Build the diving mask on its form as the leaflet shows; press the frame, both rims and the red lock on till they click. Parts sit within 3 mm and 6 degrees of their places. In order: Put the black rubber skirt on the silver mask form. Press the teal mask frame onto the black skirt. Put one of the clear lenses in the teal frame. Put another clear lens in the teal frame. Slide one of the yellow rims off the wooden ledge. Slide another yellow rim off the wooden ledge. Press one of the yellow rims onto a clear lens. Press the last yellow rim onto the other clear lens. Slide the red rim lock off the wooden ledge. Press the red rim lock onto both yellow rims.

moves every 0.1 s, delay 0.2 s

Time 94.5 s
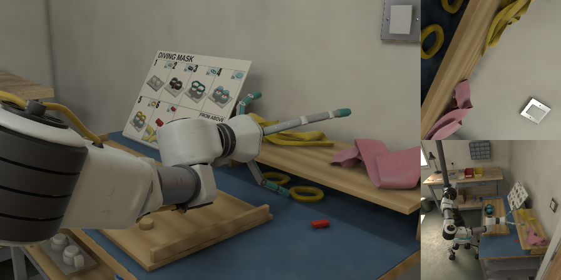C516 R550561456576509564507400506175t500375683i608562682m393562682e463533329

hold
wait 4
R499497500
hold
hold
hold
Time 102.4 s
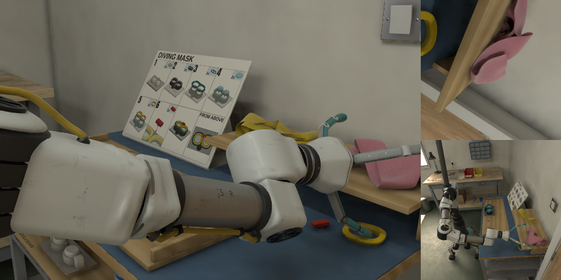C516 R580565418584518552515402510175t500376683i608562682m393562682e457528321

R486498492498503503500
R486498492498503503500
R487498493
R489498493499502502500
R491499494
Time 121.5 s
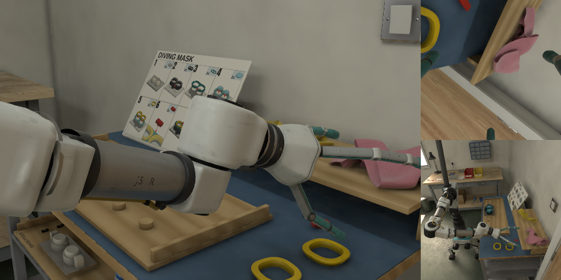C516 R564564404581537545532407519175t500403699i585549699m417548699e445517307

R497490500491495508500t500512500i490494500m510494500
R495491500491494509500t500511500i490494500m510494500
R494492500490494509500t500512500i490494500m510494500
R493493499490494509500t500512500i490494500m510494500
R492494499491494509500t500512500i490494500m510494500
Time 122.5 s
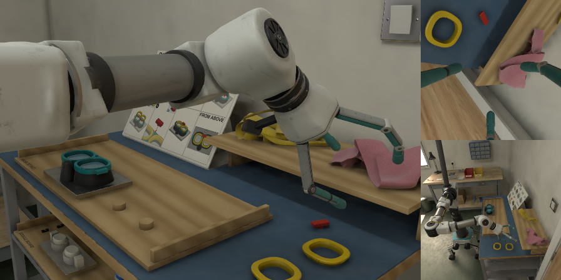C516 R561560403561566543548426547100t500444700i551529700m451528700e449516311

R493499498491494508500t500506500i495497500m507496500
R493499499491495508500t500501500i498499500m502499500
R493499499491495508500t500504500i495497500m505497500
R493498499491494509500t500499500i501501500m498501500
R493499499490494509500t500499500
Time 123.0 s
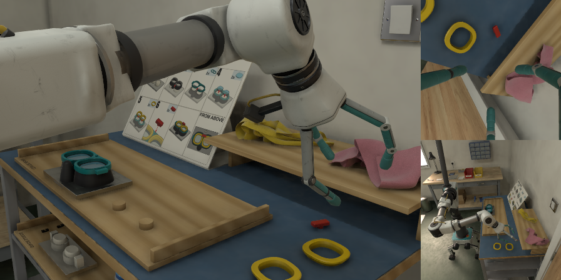C516 R558561402550578539551438559089t500449700i544526700m456525700e453517315

R493499500490494509500i502501500e516502519
R493499500491495508500e517499520
R494499500491495508500
R495500500491495508500
R495502501491495509500
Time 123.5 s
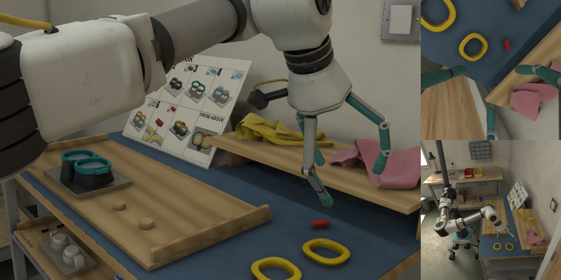C516 R555562401536588531553453571091t500448700i545526700m455526700e459518322

R496503501490495509500
R497503502490494509500
R497504503491494508500
R499504504491494508500
R500505504491495508500
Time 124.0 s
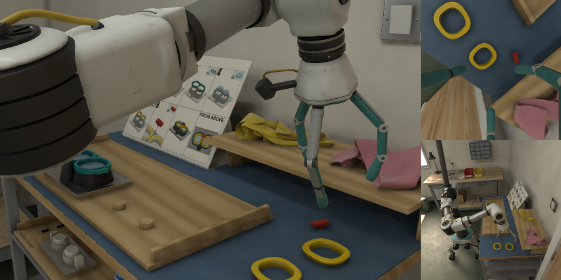C516 R553564401521596520551472581091t500448700i545526700m455526700e467519334

R501505505491495508500
R502505505491495508500
R502504504490494508500
R502505504491495508500
R501504504493496505500
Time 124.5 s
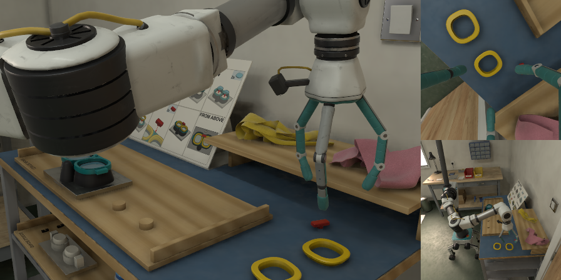C516 R553567402507599508547489588091t500448700i545526700m455526700e474518347

R500503503
R500502501
R500501500
hold
R499500501500500500500
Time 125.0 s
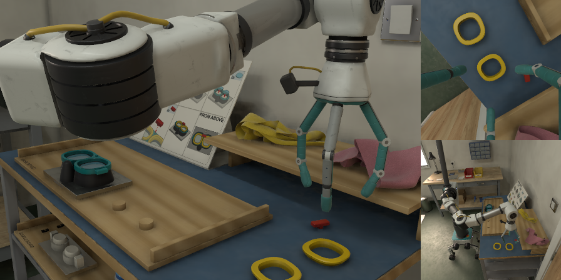C516 R553569403501600501543499590091t500448700i545526700m455526700e476518354

R498499500
hold
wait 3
R498501500
R498505500
R498510501
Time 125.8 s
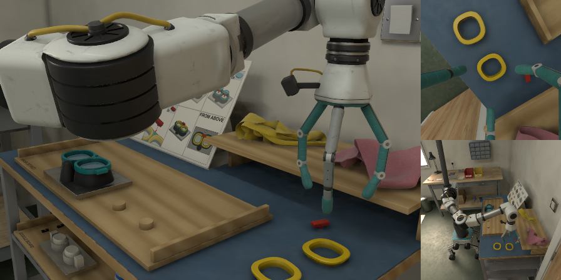C516 R554570403501600501543499590091t500448700i545526700m455526700e476518354

R498515501
R498519501
R498523499
R499525499
R499526500
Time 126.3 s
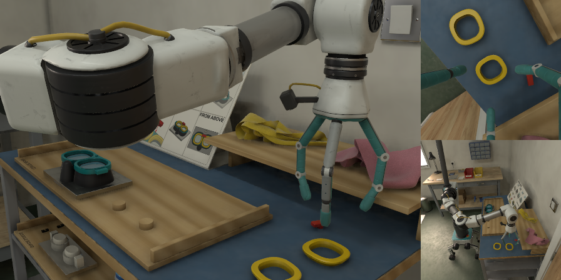C516 R553576403501600501543499590091t500448700i545526700m455526700e476521354

R499524501
R498521501
R498516501
R498511500
hold
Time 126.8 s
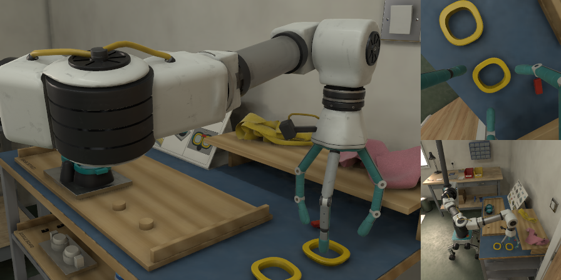C516 R554587403501600501543499590091t500448700i545526700m455526700e475525353

hold
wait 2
R498500501t500502500i497498500m503498500
R498502501t500506499i492496499m508496499
R497504501500499500500t500502500i498499500m502499500e501499502
R497506501500498500500t500499500i501501500m499501500
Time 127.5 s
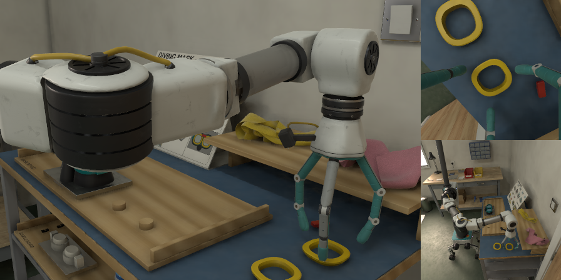C516 R554590403501600501543499590089t500449700i544525700m456525700e475526352

R497506501500497500500
R497507501t500499500i502501500
R496506501500498500500
R496504500
R497501500
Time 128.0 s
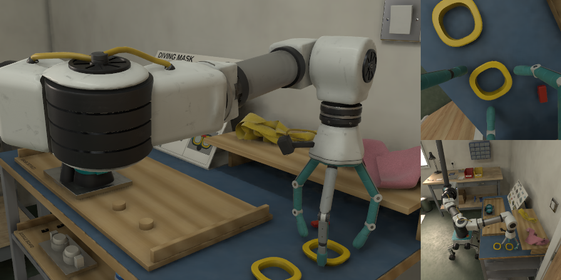C516 R553593403501600501540499591087t500450699i543525699m457525699e475526352

hold
hold
Rt500503500i498499500m502498500
Rt500508500i493496500m507496500
Rt500512500i490494500m510494500
Rt500512500i490494500m510494500
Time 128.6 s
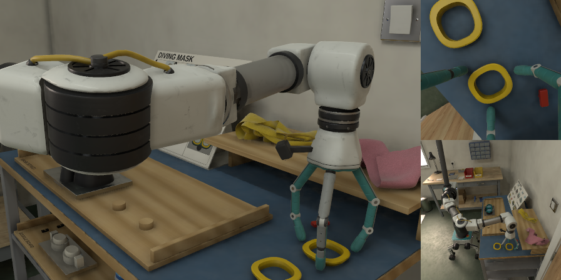C516 R553594403501600501540499592087t500450699i543525699m457525699e475526351

Rt500503500i497498500m503498500
Rt500505499i492496499m508495499
Rt500507498i490494498m511493498
hold
Rt500509499i489494498m512493498
hold
hold
Rt500506499i491495498m510494498
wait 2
R498495500
R498488500
R498478500
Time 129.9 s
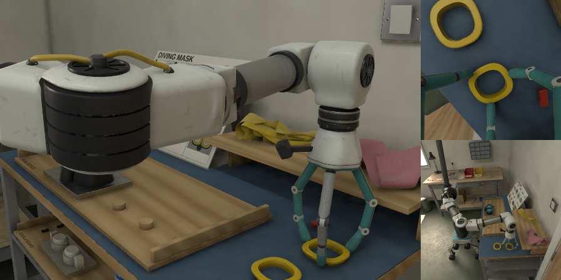C516 R553594403501600501540499592066t500461699i534520699m465520699e475526352

R498469501t500505500i494496500m506496500
R496459502t500499501i504502502m496502502
R493456503
R493467503
hold
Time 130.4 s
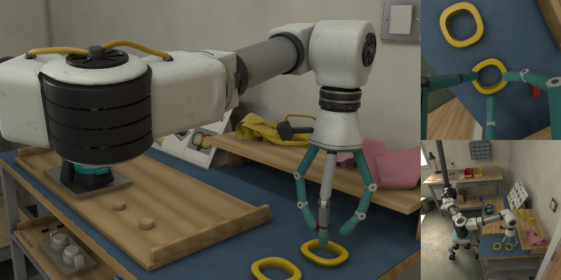C516 R552585403501600501540499592047t500468698i525515698m475514698e475524352

R497494501
hold
Rt500498500i501501500m498501500
R498499500t500493500i506503500m493504500
R498501500t500488500i511506500m489506500
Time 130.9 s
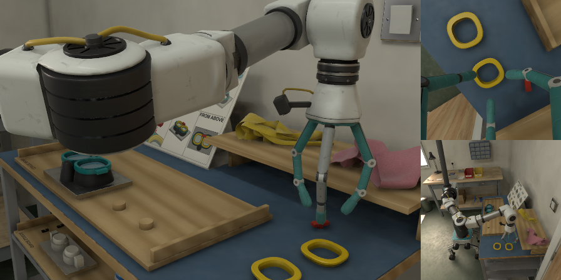C516 R551577404501600501540499592055t500466699i530517699m471517700e475521352

R499504499t500486500i512507500m488507500
R499506499
R500508499
R500510499
R500510499
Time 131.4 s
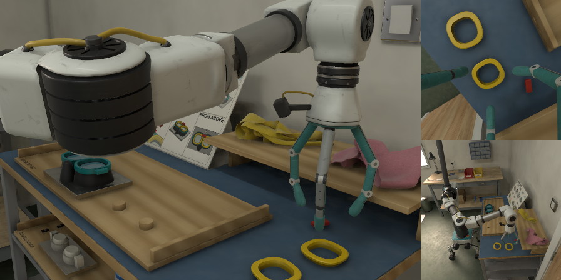C516 R551579404501600501540499592085t500451699i542524699m458524700e475522352

R500510499500499499500
R499510498
R499511498
R499511498
R500511498
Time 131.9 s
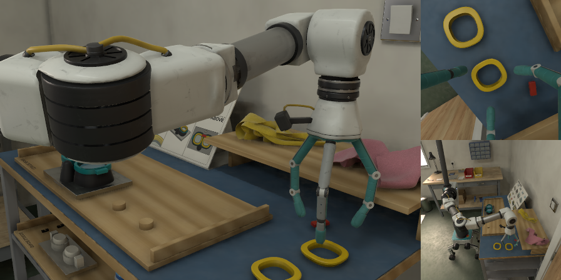C516 R552584403501600501539499592087t500450699i543525699m457525700e475524351

R499511499
R499511499500499500500
R499511500
R499511500
R498510500
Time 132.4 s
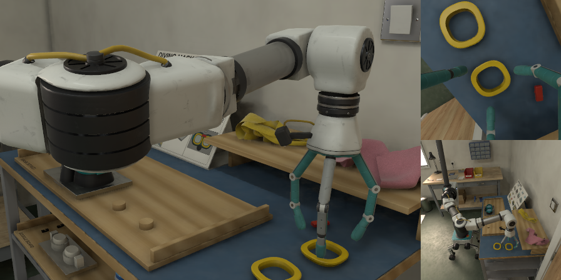C516 R552590403501600501538499592087t500450699i543525699m457525700e475526351

R498509500
R498507500
R499505500
R499503500
hold
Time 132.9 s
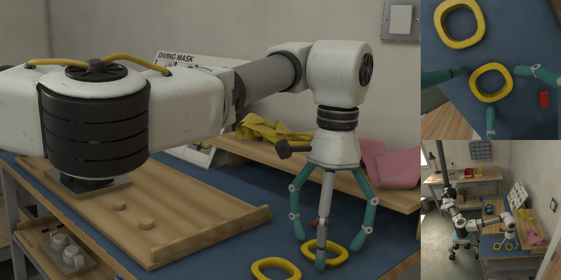C516 R552594403501600501538499593087t500450699i543525699m457525700e474528351

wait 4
R498500500i501500500m499501500
hold
hold
R498499501t500504500i497498500m503498500
Rt500510500i492495500m508495500
R498498501t500512500i490494500m510494500
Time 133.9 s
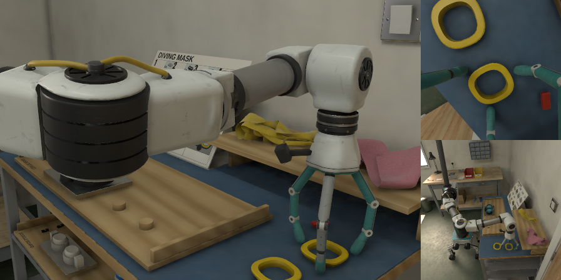C516 R552595403501600501538498592087t500450699i543525699m457525699e474528351

Rt500512500i490494500m511494500
Rt500502500i497498500m503498500
Rt500505499i492495499m508496499
R498499500t500507499i489494498m511494498
Rm510494498
Rt500509499i489494498m511493498
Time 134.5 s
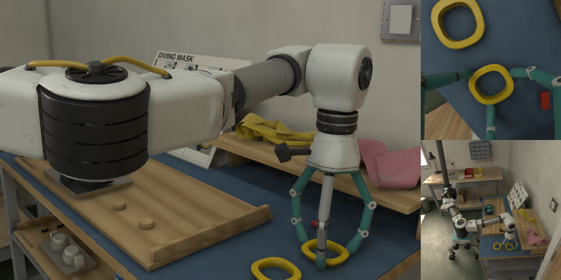C516 R552595403501600501538499593067t500461699i535520699m465520699e474528351

Rt500508499
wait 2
R498496500
R498494500
R499491500
R499488501
R498486501
R498485501
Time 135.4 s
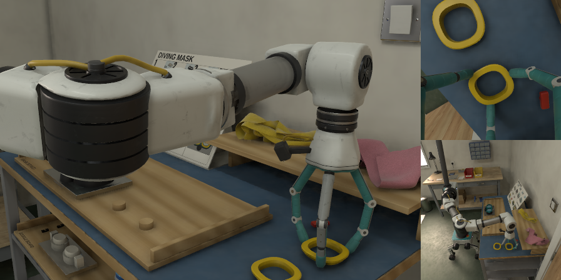C516 R552594403501600501538499593067t500461699i535520699m464520699e474527350

R498485500
R498484499
R498479499
R497472501
R492466504e501489502
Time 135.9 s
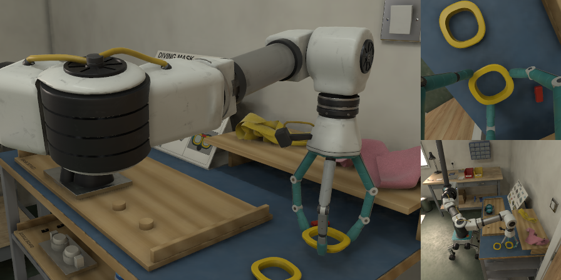C516 R552589403501600501538499593067t500461699i535520699m464520699e475526351

R485465509e500488499
R476471514
R468480520
R464488524
R462493525
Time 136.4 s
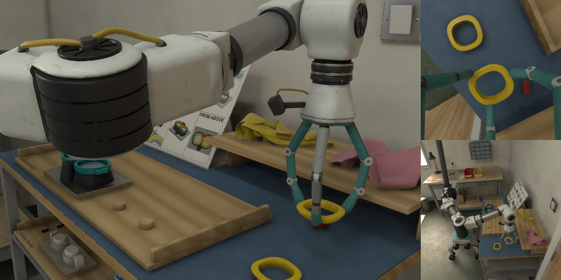C516 R548576405501600501538498592067t500461699i535520699m464520699e475522350

R462496525
R461498525
R462499525501499501500
R462499525
R461498525e500499500
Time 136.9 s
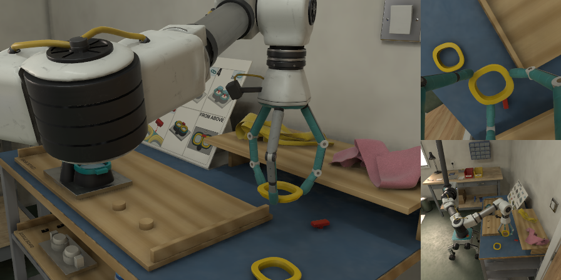C516 R533573415502600501538499592067t500461699i535520699m464520699e474522347

R461498525m512494498
R460497525
R460498525
R460499525500499500500
R460499525
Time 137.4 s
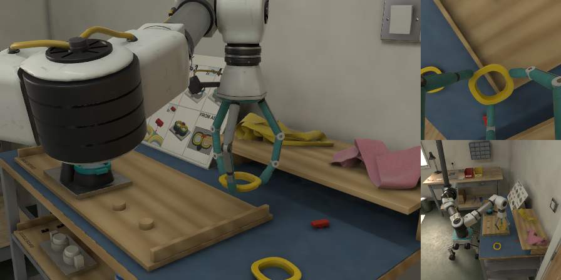C516 R515573427501600502537498593067t500461699i535520699m465521699e474522348

R460498525
R461497526
R462497526
R462497526e505499516
R462497526
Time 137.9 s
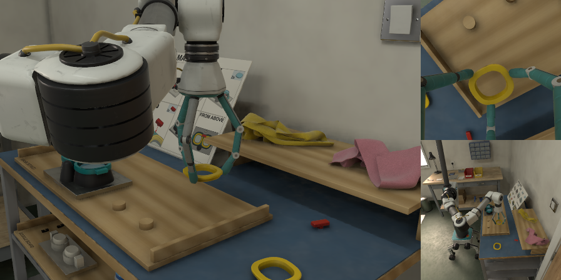C516 R498573438502600501536498593067t500461699i535520699m465521699e476524353

R462498525
R461498525500499501500
R461498526e505495521
R461497526e505489521
R461497526e505490522
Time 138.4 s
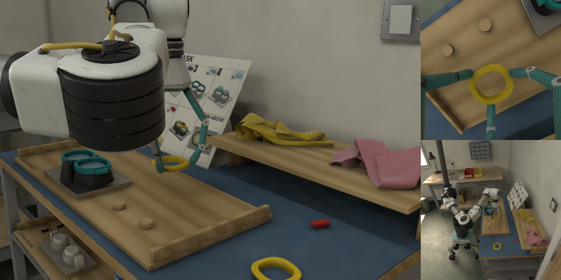C516 R484573448501600501536498593067t500461699i535520699m465521699e477523360

R461498525
R462500525
R462500525
R461499525e502493529
R461498525500499500500e502486527
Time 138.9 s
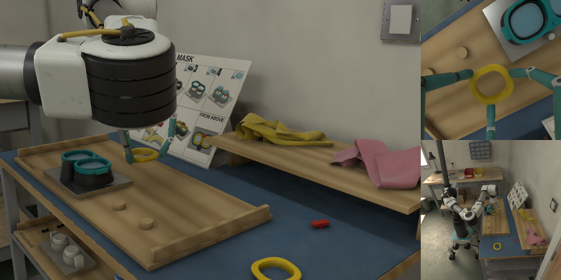C516 R468572459501600501536498593067t500461699i535520699m465521699e480520372

R460497525e501486529
R461497524e500492530
R461497524
R461497525
R460498525
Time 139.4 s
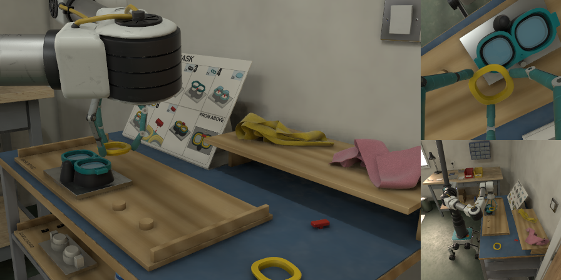C516 R451572470501600501535499594067t500461699i535520699m465521699e480516386

R461499525i488494498m511493498
R462501524
R468506520
R474512515
R484515509
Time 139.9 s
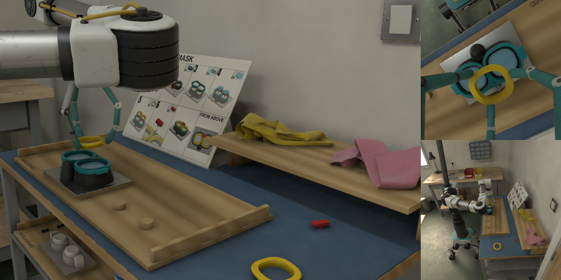C516 R435572480501600501535499594067t500461699i535521699m465520699e478515403

R491514504
R496509501
R498505500
hold
hold
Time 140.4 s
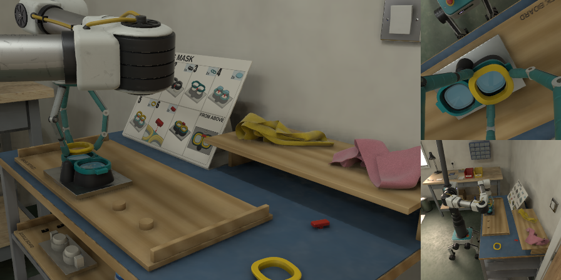C516 R428577484501600501535499594067t500461699i534521699m464520699e476518409

hold
R499500499
R499502499500499500500
R499503499
R499503499500498500500
R499503500
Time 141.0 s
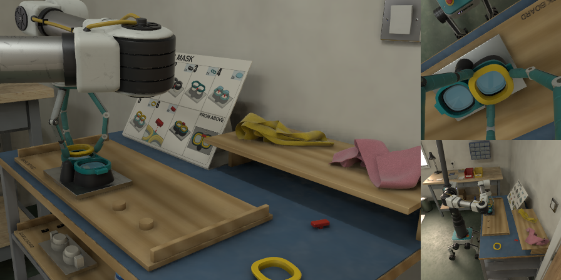C516 R428578484501600501534498594067t500461699i534521699m464520699e476519409

R499502500i489493498
hold
hold
Rt500504499i494497499m506497499
Rt500501500i500501500m500500501
Rt500499500i501501500m499501500
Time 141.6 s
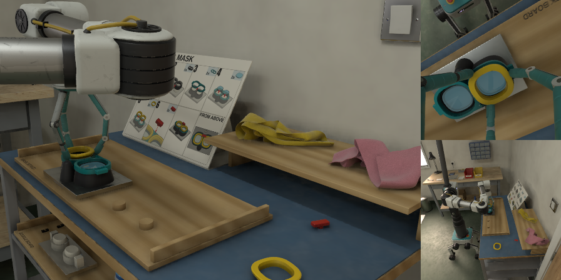C516 R429579484501600501533498594069t500460699i536521699m464520699e477520409

R499500500t500499500i501501500m498501500
Rt500498500i501501500m497501500
Rt500497500i502501500m497502500
Rt500496500i502502500m495503501
Rt500498500i502501500m494503501
Rm494503501
hold
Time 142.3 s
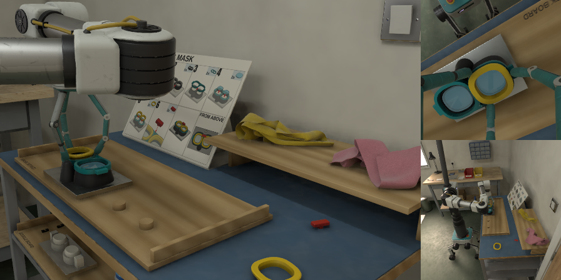C516 R429580484501600501533498594074t500456699i538523699m463521699e477520408

Rt500499500m501500500
hold
hold
R498495500
R498492500
R499490500
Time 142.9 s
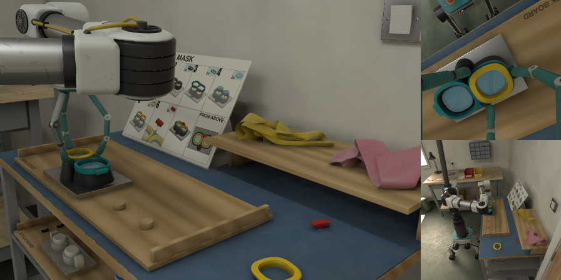C516 R429580484501600501533499594078t500455699i539523699m460523700e477520408

R499491501t500503500i498498500m503499500
R499493501t500508500i493496500m507496500
Rt500512500i490494500m510494500
Rt500511500i490494500m510494500
Rt500503500i496498500m505497499
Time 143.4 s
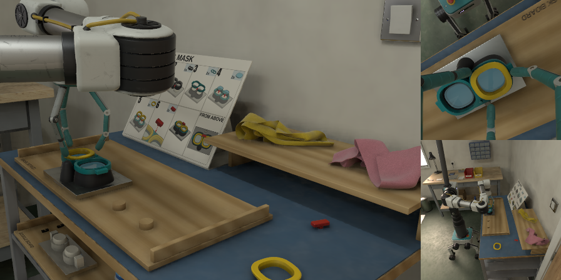C516 R429577484501600501533498594072t500458699i537521699m463522700e477518409

R499499500t500507499i490494498m510494498
Rt500501500i499500500m501499500
R499500499t500505499i495497499m505497499
Rt500498501i503502501m497502501
hold
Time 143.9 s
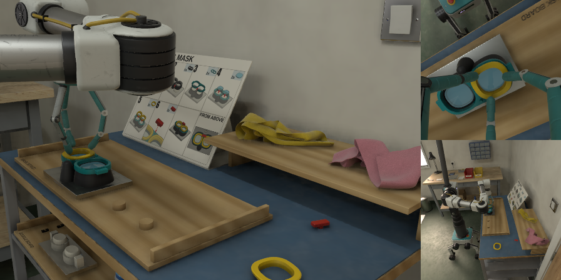C516 R429576484501600501533498594043t500471699i523514698m476514698e477518409

R498501500t500498501
hold
hold
hold
hold
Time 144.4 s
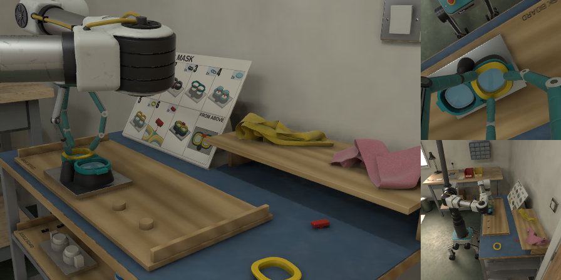C516 R429577484501600501533499594049t500469700i526515699m473516699e477518409

R499501500
R499504500
R499506500
R499507500
R499507500
hold
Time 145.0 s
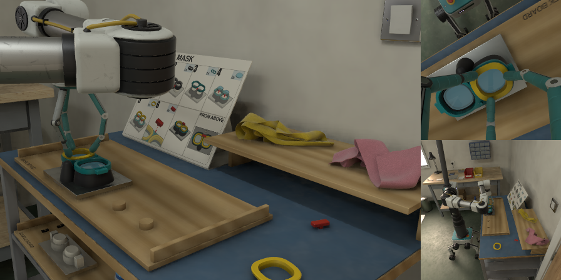C516 R429578484501600501533498594049t500469700i526515699m473515699e477519408

hold
Ri501501501
R499505500t500501500
Rt500503500i497498500m503498500
Rt500507498i492495498m509495498
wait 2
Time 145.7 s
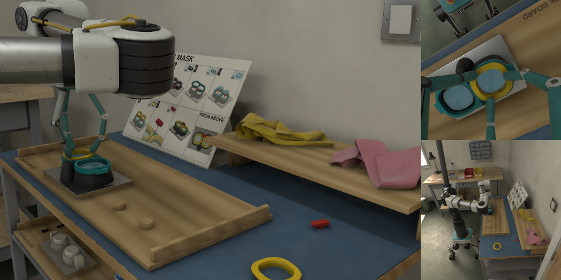C516 R429578484501600502533498594049t500468699i526515699m473515699e477519408

Rt500499501i506504502m494504502
Rt500498502
hold
R499504501t500500502i505503501m495503501
Ri506504502m494504502
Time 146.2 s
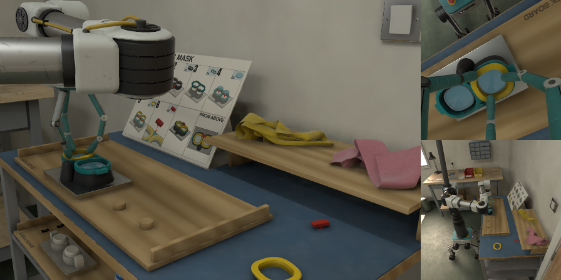C516 R429579484501600501533499594042t500469699i522513698m478513698e476520409

Rm493504502
Ri507504502m493505502
Ri508505502m492505502
Rm491505502
R499502501i509505502m490506502
R499496501i510506502m489506502
R500488500i511506502
R502477497m491505502
R508473489501499499500t500499499i499500499m501500500
R519477478500497499500i496497499m504498499
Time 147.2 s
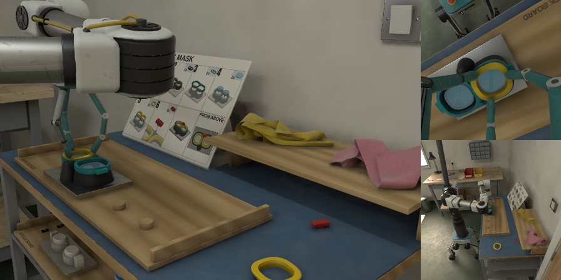C516 R429578484501600501533499594056t500469701i531518701m468518700e477519409

R528486469500495500500t500496499i497498499m503498499
R534493465500493500500
R535497464500491500500t500495500i502502500m498501500
R536500465499490500500
R537501465499490500500t500495500i504503500m496503500
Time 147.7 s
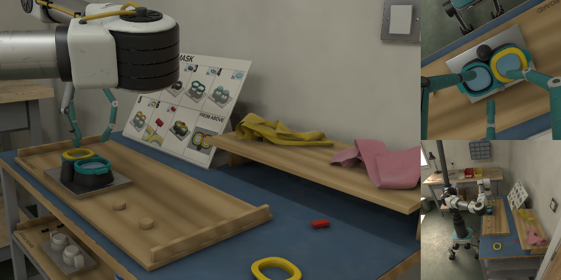C516 R438570475501600502528498596056t500465699i530517700m470517700e479515396

R538501466499490500500t500497500
R537500465500490499500t500496500i504502500m496502500
R536500465500490499500t500497500i504502500m497502500e495502450
R535500464500490499500t500495500i505502500m496502500e493501450
R535500463499490500500i504502500m496502500e491500453
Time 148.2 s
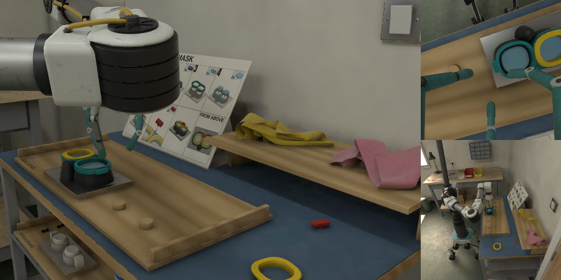C516 R455570460500600502513498599067t500460699i534520700m466520700e480518375

R536500464499490500500t500496500i504502500m496502500
R536500464499490500500t500497500i503502500m496502500
R536501465500490499500t500495500i504502500m496502500
R537501465500490499500i503502500m496502500
R537501464500490499500
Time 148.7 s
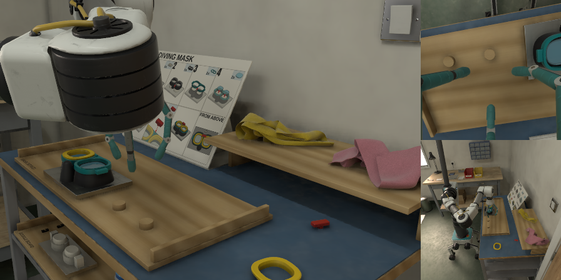C516 R472571443500600502497498600081t500453699i541523700m459523700e475518352

R537500464499490499500
R536500464499490499500
R536500465500490499500
R536501465500490500500
R535501465500490500500
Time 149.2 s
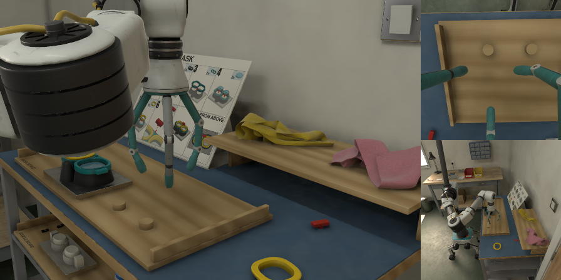C516 R487571429500600502483498599087t500450699i543525700m456525700e471519340

R535500465499490499500
R535499465499490499500
R536499464500491499500e491496486
R537500464500491499500e491496486
R537501464500490499500
